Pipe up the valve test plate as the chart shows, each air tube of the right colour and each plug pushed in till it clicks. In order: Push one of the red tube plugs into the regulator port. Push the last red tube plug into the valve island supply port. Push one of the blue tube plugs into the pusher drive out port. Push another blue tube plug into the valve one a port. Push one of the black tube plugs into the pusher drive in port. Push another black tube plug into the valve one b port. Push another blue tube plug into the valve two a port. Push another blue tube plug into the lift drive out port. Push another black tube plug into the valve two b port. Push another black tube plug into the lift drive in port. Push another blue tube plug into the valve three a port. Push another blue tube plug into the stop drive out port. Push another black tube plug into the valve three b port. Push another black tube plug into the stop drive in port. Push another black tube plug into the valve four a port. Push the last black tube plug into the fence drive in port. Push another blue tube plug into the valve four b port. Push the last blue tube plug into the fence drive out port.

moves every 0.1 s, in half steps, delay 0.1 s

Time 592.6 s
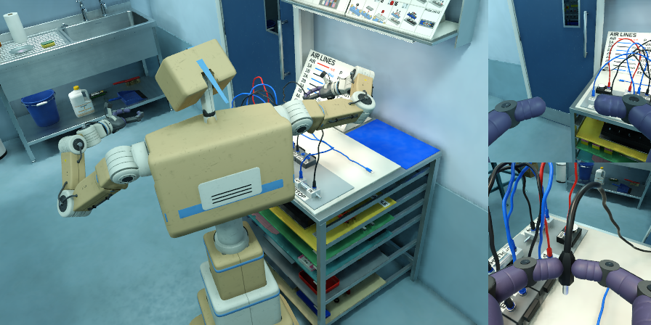C535 R542725680422536551555500584006t500486630i500509630e580696592 L371694627552508585585500448040t500529630i500472631e331723523

B524530462
B528534457
B532538451
B534541448
B537544443
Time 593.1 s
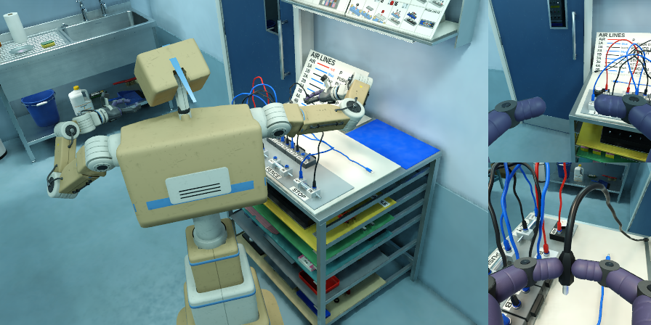C535 R543724673431536563567500574006t500486630i500509630e569696581 L366694648565508576576500435040t500529630i500472631e312723550

B540547439
B543550435
B544551433
B547554429
B547555429
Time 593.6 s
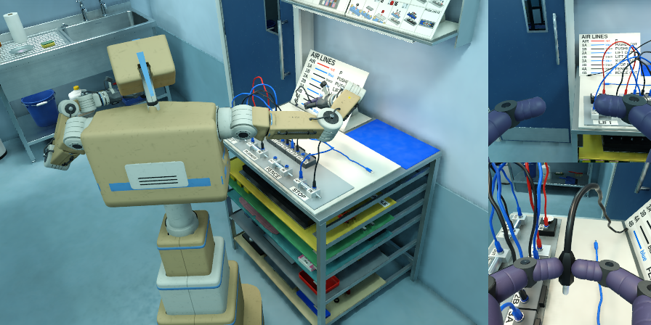C535 R544725663448536577583500556006t500487630i500509630e547696568 L366694680581508558558500419040t500529630i500472631e291723597

B548556428
R497496497 B549556426
B549556427
B548556427
B546553430
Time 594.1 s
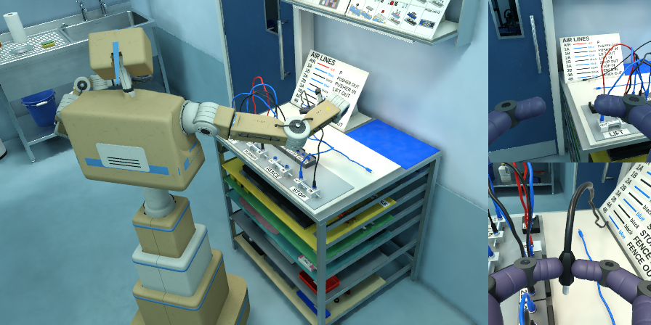C535 R542724652468536588594500534006t500487630i500509630e520696559 L374694712593508537537500407040t500529630i500472631e280723656

B545552432
Rt500512493i500480484 B544551434
B540547439
B538545442
B536542445
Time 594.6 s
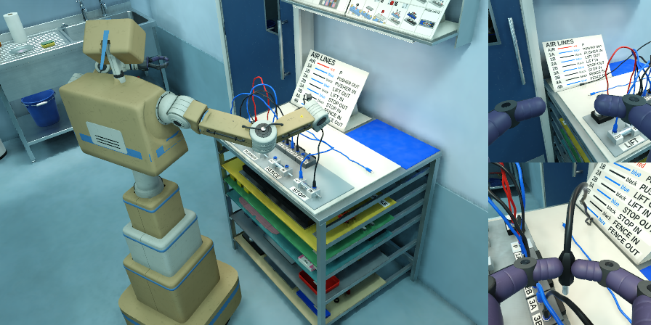C535 R537724642493536593600500507006t500486630i500509630e493696557 L391694745599508510510500401040t500529630i500472631e285723711

B532538451
B528534457
B525531461
B521525467
B517521473
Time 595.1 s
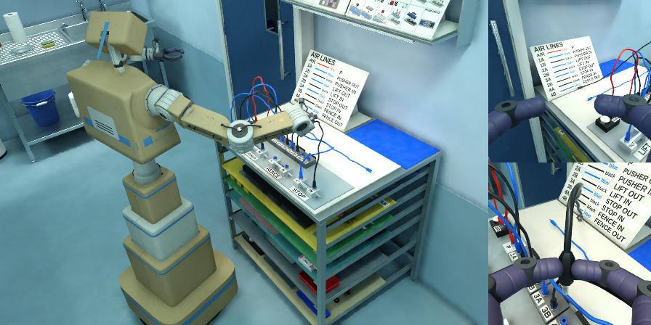C535 R533724636509536593600500491006t500486630i500509630e474696560 L406694762599508493493500400040t500529630i500472631e296723748

B512516480
B509511486
B505506493
hold
hold
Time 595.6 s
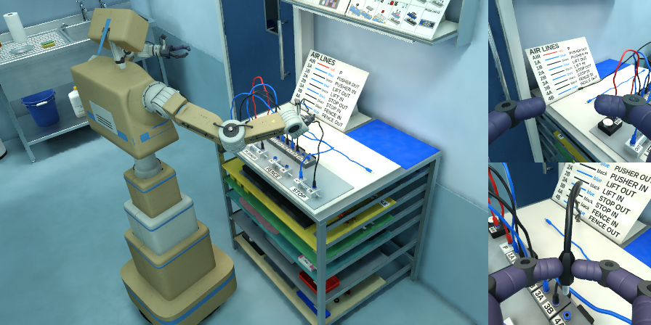C535 R531724634514536592599500485006t500486630i500509630e467696562 L412694768599508488488500401040t500529630i500472631e302723762

hold
hold
hold
hold
hold
R495496503502502500500
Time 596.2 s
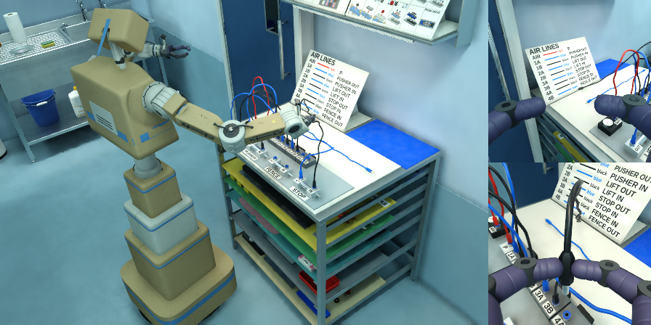C535 R531725634514536592599500485006t500486630i500509630e467696563 L412694767599508488488500401040t500529630i500472631e302723762

R499496513506510499500
R503494522512520497500
R508492527517534494500
R510498526517544494500
R505538515513542495500
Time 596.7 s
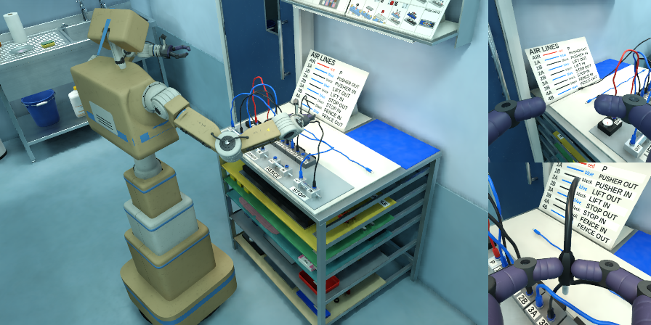C535 R533724639528528592596500471006t500486630i500509630e461709562 L412694767599508488488500401040t500529630i500472631e302723762

R499584504509532496500
R498612500506520499500
R498620502t500513492i500481488
R496610501500504500500
R494588499
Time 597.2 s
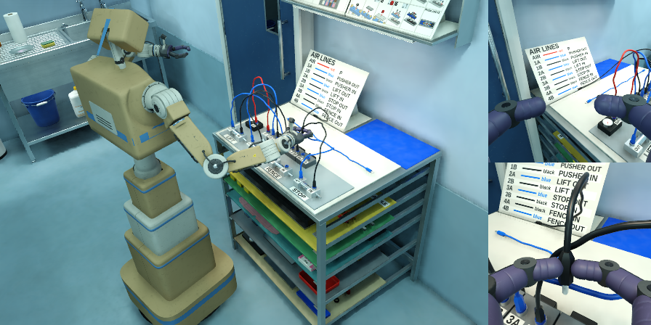C535 R535746641550521584586501449006t500486630i500509630e447730568 L412694767599508488488500401040t500529630i500472631e302723762

R494566499
R498546500
R498524500
R498506500
hold
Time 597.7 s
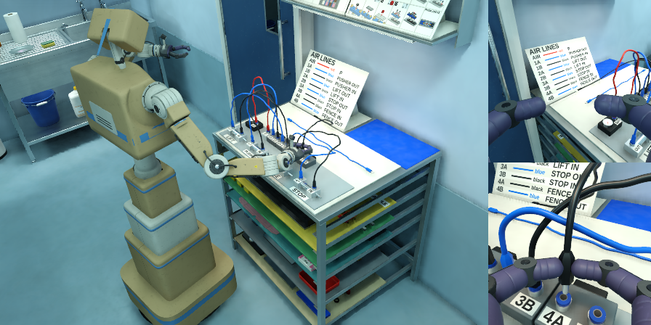C535 R535763641551521583585501448006t500487630i500509630e446733572 L412694767599508488488500401040t500529630i500472631e302723762

hold
hold
hold
hold
hold
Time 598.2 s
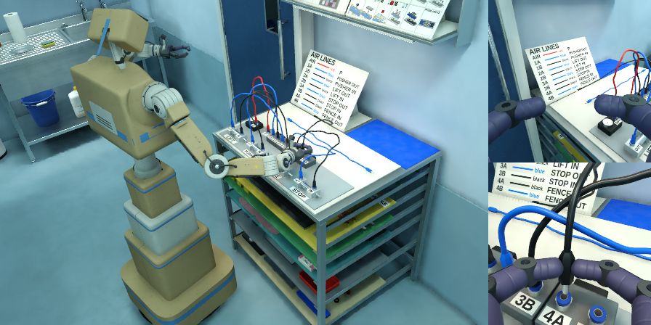C535 R535763641551522583585501448006t500487630i500509630e446733572 L412694767599508488488500401040t500529630i500472631e302723762

hold
R497504503
R497512505
R499514504
R501512506
R500510502
R497508497
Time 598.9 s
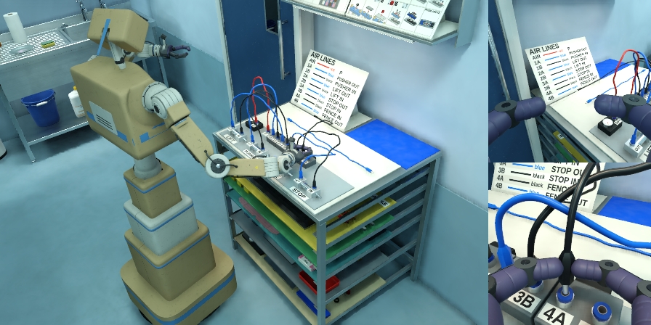C535 R535766642551521583585501448006t500487630i500509630e447733574 L412694767599508488488500401040t500529630i500472631e302723762

R494504493
R492508490
R492510490
R494510491
R494506493
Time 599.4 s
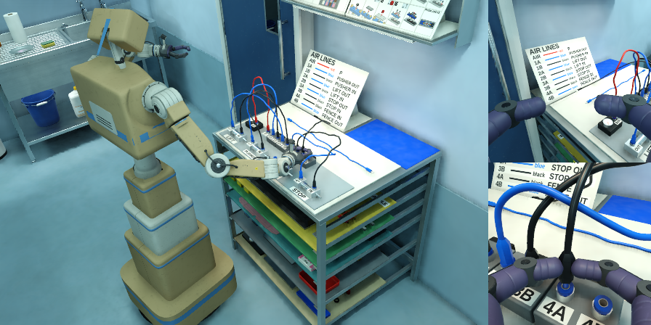C535 R535768641551521583585501448006t500486631i500509631e447733574 L412694768599508488488500401040t500529630i500472631e302723762

hold
hold
hold
hold
hold
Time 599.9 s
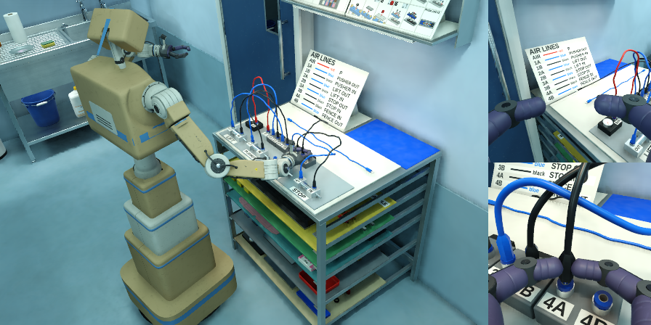C535 R535769641551521583585501448006t500486631i500509631e447733574 L412694767599508488488500401040t500529630i500472631e302723762

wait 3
Rt500514490i500480485
R495502497i500479484
R493508495
R493514495
R493522497
